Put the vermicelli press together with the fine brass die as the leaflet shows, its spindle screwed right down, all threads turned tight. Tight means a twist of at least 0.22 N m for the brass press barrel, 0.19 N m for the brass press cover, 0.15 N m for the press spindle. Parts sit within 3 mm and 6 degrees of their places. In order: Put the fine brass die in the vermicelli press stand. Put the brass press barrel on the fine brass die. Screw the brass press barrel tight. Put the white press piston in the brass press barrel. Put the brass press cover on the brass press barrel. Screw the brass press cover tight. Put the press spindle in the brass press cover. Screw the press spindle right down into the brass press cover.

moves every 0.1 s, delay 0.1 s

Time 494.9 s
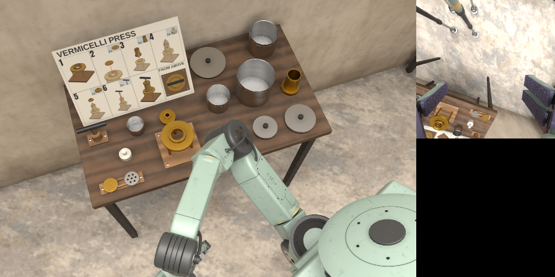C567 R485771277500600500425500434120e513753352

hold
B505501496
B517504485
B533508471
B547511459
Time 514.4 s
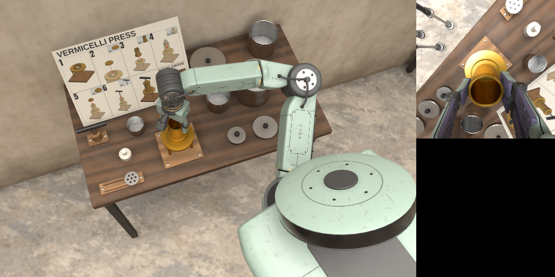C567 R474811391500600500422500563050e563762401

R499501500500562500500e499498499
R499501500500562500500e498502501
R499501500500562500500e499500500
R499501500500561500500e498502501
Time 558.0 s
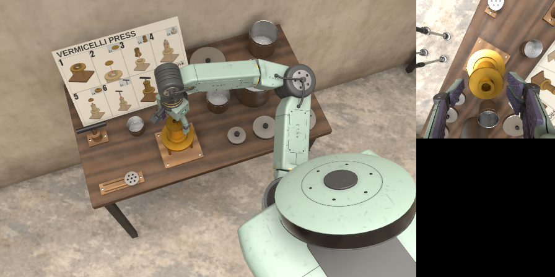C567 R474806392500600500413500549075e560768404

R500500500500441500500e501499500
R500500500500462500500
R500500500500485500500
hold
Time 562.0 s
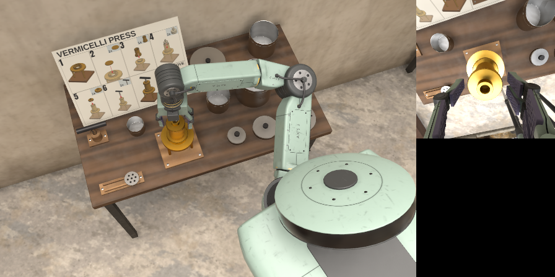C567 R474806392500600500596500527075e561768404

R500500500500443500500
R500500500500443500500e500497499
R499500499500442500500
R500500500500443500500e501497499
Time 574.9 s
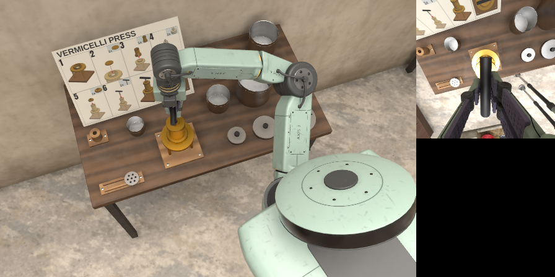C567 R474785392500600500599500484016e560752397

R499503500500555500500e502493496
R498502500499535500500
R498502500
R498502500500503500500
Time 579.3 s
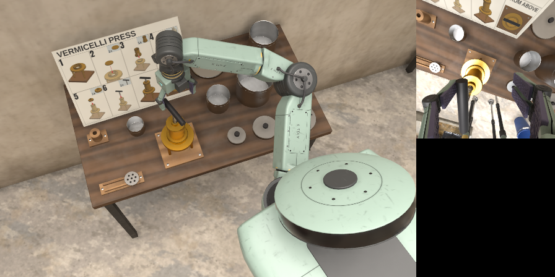C567 R479790408500600499572500569092e564762401

R536501489501481500500e538496490
R518502469501481500500
R496503461500481500500
R471504465499481499500
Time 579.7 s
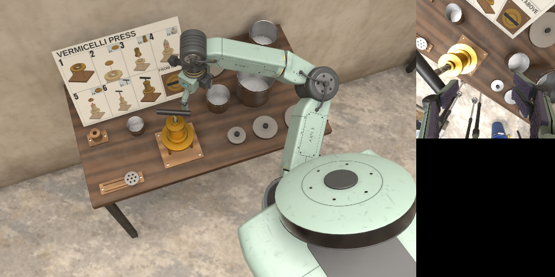C567 R490791402499600501550500586092e574762399

R455503476499481499500
R448502499500481499500
R451501521500481500500
R468502538500481501500
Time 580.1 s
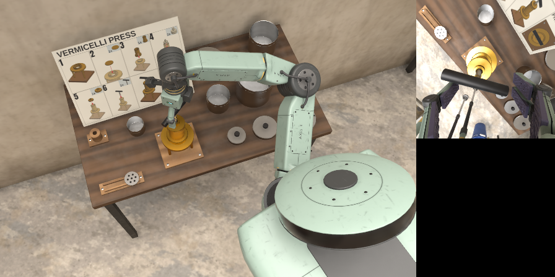C567 R472791396501600500525500597092e553761402

R490503545500482501500e490505502
R514503540500482501500e514499499
R530503526501481501500e530500499
R536502502501481501500
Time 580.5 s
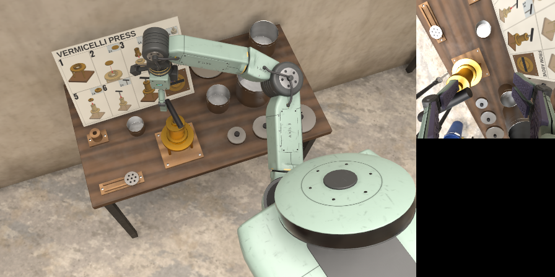C567 R470793412500600499498501600092e556763402

R531501479501481500500e535498496
R513502460500481500500e520490493
R493502453500481500500e497490496
R469503459499481499500
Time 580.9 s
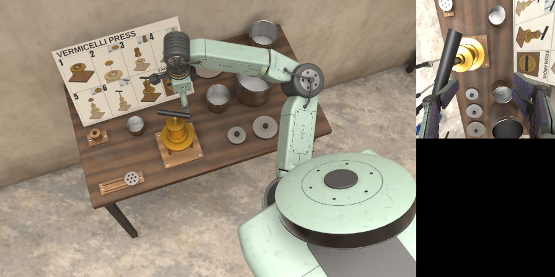C567 R479794402499600500470499596092e564761401

R453502474499481499500
R449503498499481500500
R457502519500481501500
R475503534500481501500
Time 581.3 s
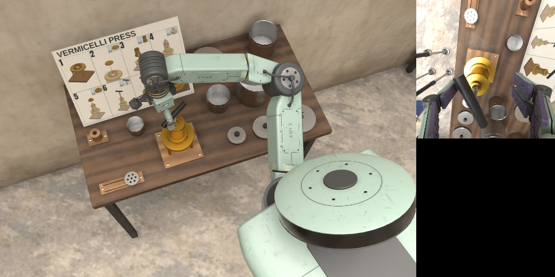C567 R461794395500600500445500583092e544762402

R495504539500482500500
R517503531500482500500
R532501515501481501500
R537499491501481501500e541493498
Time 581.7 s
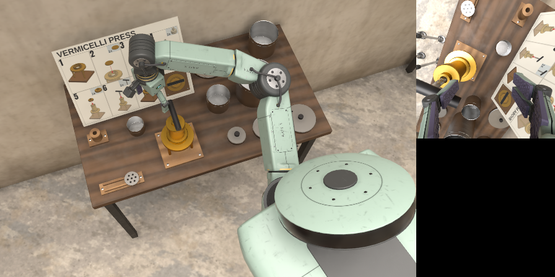C567 R461796408501600499424501565092e548766404

R533500469501481500500e537489495
R516501452500481499500e516492496
R495501448499481500500
R480501458499484499500
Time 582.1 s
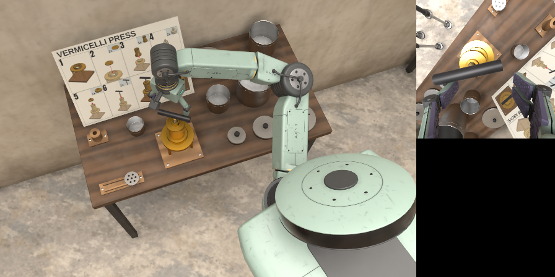C567 R471796395499600501409499542092e556763402

R476501472499488499468
R489500491499494500500
R504500503499497500460
R515499511500500500460
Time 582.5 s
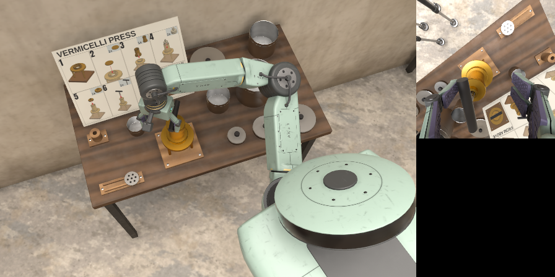C567 R465796385500600500404500528082e550763402

R518499513500500500460
R519499512500500500460
R517499509500500500468
R510500505
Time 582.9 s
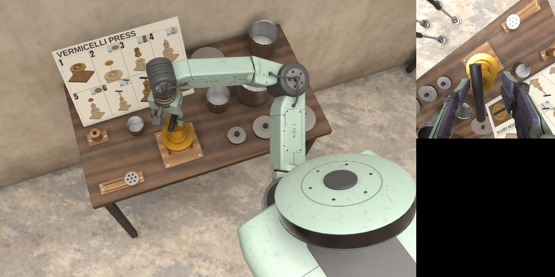C567 R472796390500600500404500527046e557764403

R504500502
hold
R500500500500500500481
hold
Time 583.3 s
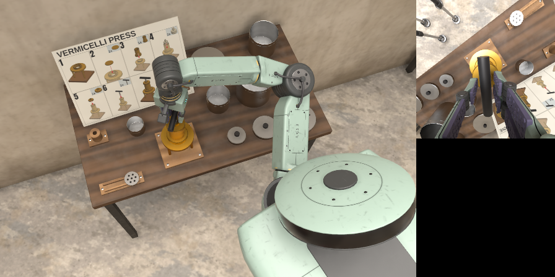C567 R474796391500600500404500528027e558764403

hold
hold
hold
hold
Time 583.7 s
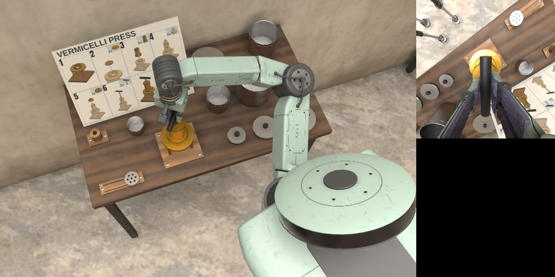C567 R474796391500600500404500528016e558764403

hold
hold
R500500500500515500500
R500500500500529500500
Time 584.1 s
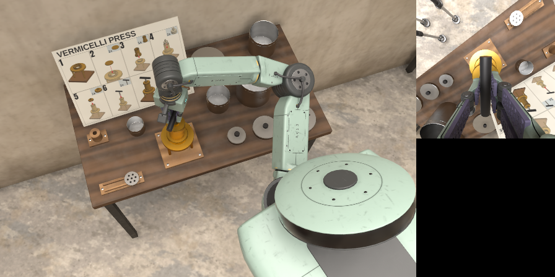C567 R474796391500600500406500534016e559764403

R500500500500536500500
R500501500500537500500
R500501500500536500500
R500500501500536500500
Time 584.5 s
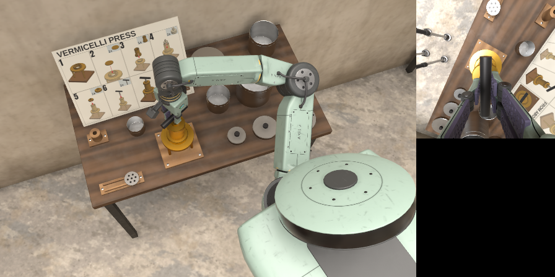C567 R474796391500600500436500577016e561757400

R500500501500535500500e503492496
R500500501500534500500e501500500
R500500500500522500500
R500500500500511500500
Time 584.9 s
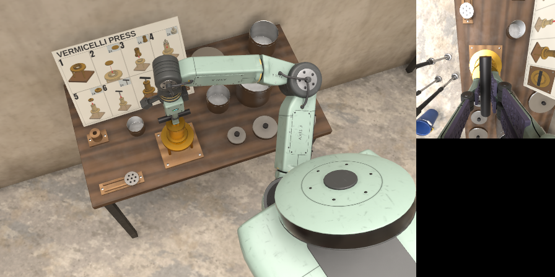C567 R474796391500600500472500596017e561756399

hold
hold
R501500500500499500500
R501501500500495500515
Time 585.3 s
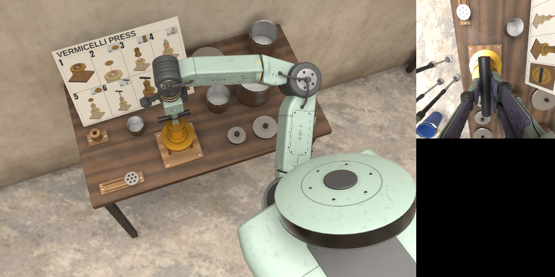C567 R474796391500600500472500596017e561756399

R500501500500495500500
R500500500
hold
hold
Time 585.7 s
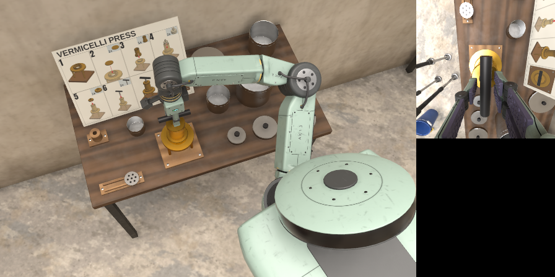C567 R474796391500600500467500595032e561757399

hold
R500499500500500500514
R499493500
R499485500
R500475500
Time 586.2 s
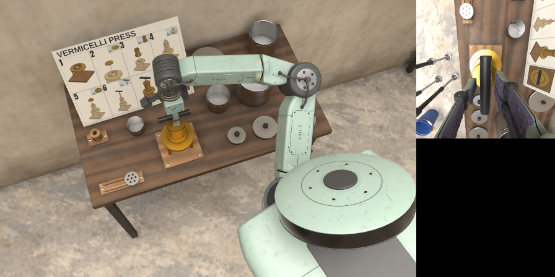C567 R473793391500600500468500595032e561755399

R501468500
R500466500
R499470500
R500483500
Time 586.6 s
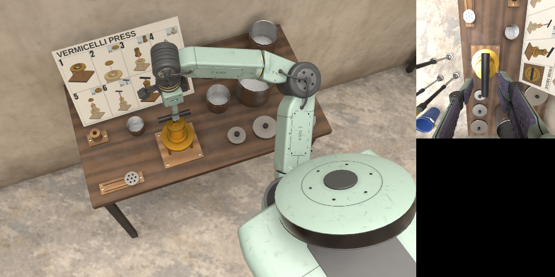C567 R474780391500600500467500595046e558750396

R500494501
R500500501
hold
hold
